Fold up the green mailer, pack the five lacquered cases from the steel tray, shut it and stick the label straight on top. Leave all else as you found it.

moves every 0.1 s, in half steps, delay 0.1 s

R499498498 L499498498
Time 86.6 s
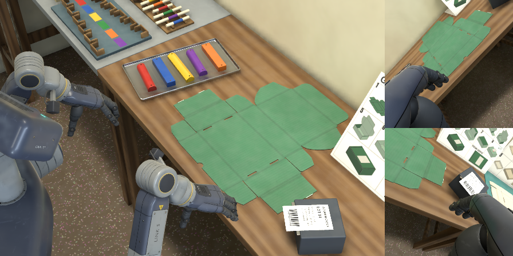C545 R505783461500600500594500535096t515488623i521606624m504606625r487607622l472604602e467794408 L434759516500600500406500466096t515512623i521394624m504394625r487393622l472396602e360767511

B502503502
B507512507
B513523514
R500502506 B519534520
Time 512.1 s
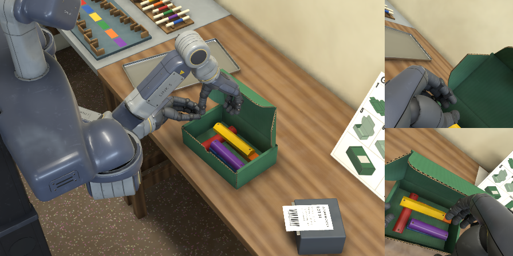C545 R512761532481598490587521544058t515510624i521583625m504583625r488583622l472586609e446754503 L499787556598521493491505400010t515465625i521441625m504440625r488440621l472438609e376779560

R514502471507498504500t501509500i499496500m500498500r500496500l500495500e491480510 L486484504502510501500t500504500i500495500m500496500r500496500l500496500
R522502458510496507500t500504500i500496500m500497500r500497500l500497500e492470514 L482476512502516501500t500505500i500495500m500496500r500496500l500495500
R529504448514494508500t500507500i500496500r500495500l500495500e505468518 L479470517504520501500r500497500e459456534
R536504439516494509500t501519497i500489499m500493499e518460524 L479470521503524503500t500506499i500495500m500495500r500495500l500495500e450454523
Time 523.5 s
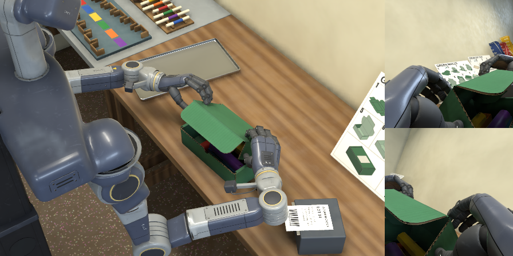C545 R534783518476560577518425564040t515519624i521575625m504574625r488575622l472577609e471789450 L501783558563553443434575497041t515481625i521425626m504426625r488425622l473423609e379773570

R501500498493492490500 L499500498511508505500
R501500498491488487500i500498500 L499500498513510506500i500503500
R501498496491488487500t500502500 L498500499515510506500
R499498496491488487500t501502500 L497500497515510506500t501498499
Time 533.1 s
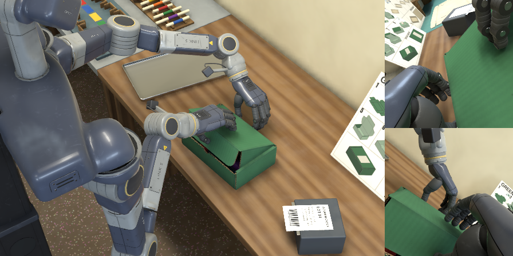C545 R513784534530592524572462558053t515512625i521579625m504580625r488580622l473582609e462791443 L536801557496597475430515570040t515481624i521426625m504426625r488425622l473423609e449737582

Rt500504499
hold
Rt500504499
R501500498t500504500
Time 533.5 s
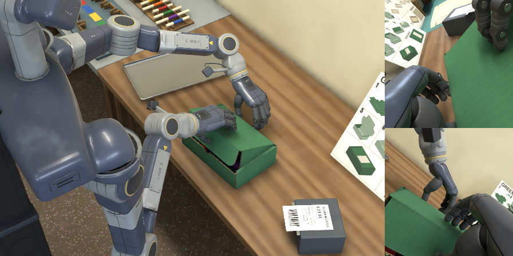C545 R513785534530592524572462558052t515513624i521579625m504580625r488580622l473582609e462791443 L536801557496597475430515570040t515481624i521426625m504426625r488425622l473423609e449737582

hold
R501504498503500497500t500504500
R499510498504498495500
R499516498501498498500 Lt501501501
R501520498499500502500
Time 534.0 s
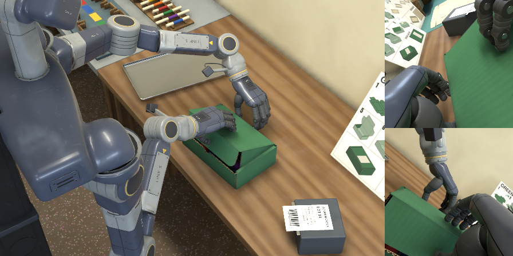C545 R513785534531592525571460558050t515514624i521579625m504580625r488580622l473582609e461791441 L536801557496597475430515569040t515481624i521425625m504426625r488425622l473423609e449736582

R502520499496500507500t500503500
R502512499491500510500 Lt501500500
R502506499488500511500
R501504498488500511500m499498500 Li501501500
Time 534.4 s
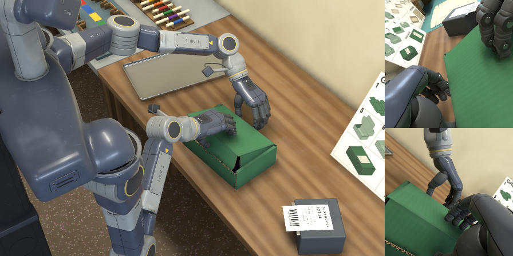C545 R513788534526594522573466560052t515513624i521580625m504581625r488580622l473582609e461791442 L536801557496597475430515569040t515481625i521425625m504426625r488425622l473423609e449736582

R499506498490500514500
R499506498490500514500i499500500
R499506496488502513500
R499506496488502513500t500501500m500497501
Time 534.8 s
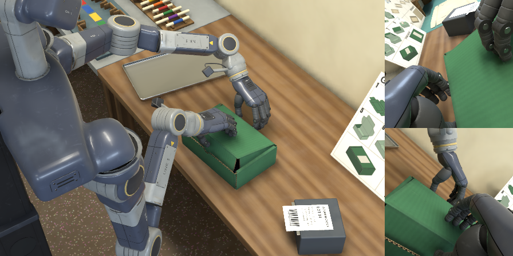C545 R512789534518597515575477562049t515516624i521580625m504581625r488580622l473582609e464790447 L536801557496597475430515569040t515481625i521426625m504426625r488425622l473423609e449736582

R499506498488500513500t500498500
R499506498490500512500t500497500
R497506497493500510500i501500500
R497504497493500509500 Li499500500
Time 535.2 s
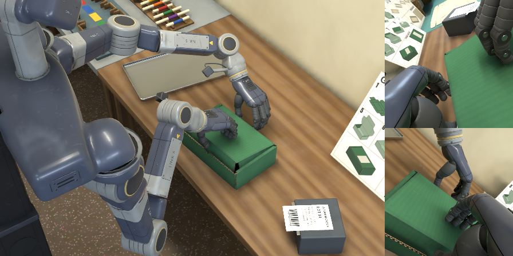C545 R512790533511599509577486563050t515516624i520580625m504581626r488580622l473582609e467789452 L536801557496597475430515569040t515481625i522426625m504426625r488425622l473423609e448736582

Rm501497499
hold
hold
R499502498
R499504498497500503500m500497500
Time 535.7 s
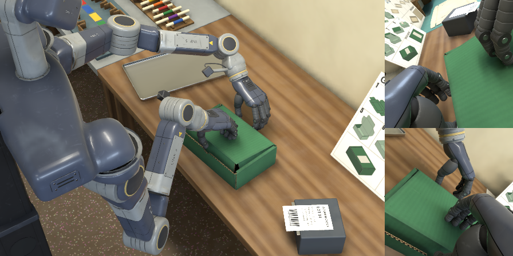C545 R512790533507600506577490563051t515514624i521580625m504580625r488580622l473582609e468789454 L536801557496597475430515570040t515481625i521426625m504426625r488425622l473423609e448736582

R499504498495500505500
R499504498494500507500
R497506497494500507500
R497508497493500509500
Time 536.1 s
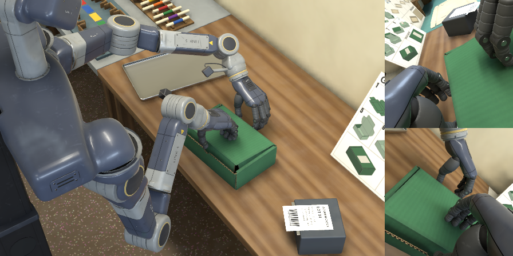C545 R512791533504600503577495563050t515514624i521580625m504580625r488580622l473582609e469789456 L536801557496597475430515570040t515481625i521426625m504426625r488425622l473423609e448736582

R498508499493500510500
R498508499491500510500
R499506498491500510500m499498500
R501506498493500509500
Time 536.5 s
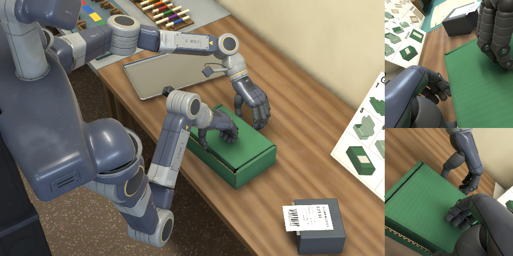C545 R511792533497600498577504563050t515514624i521580625m504578625r488580622l473582609e471788459 L536801557496597475430515570040t515481625i521426625m504426625r488425622l473423609e448736582

R501506498493500509500m500502500
R501506498494500507500i499499500
R501504498496500505500
Rm500501500
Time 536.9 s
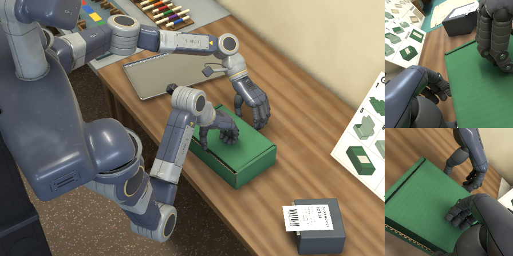C545 R511793533492599494577510563051t515514624i521581625m504579625r488580622l473582609e472786461 L536801557496597475430515570040t515481625i521426625m504426625r488425622l473423609e448736582

R499502498i500498500
R499502498498500499500i500498500
hold
hold
hold
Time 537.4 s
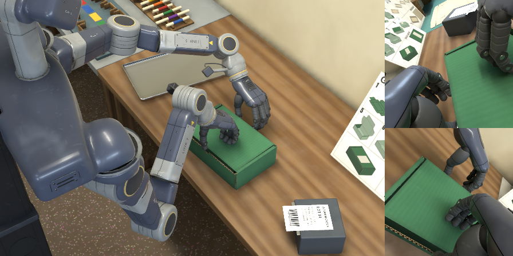C545 R511793533492599493577511563051t515514624i521581625m504580625r488580622l473582609e473786462 L536801557496597475430515570040t515481625i521426625m504426625r488425622l473423609e448736582

hold
hold
Ri500497500
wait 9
Ri499498500
hold
hold
hold
hold
hold
Ri500498500
hold
hold
hold
Ri501498501
hold
hold
R499504498i500499500
hold
hold
Ri500500499
hold
hold
hold
hold
hold
hold
hold
hold
Ri500500501
hold
R499500498
R499500498
R499496498
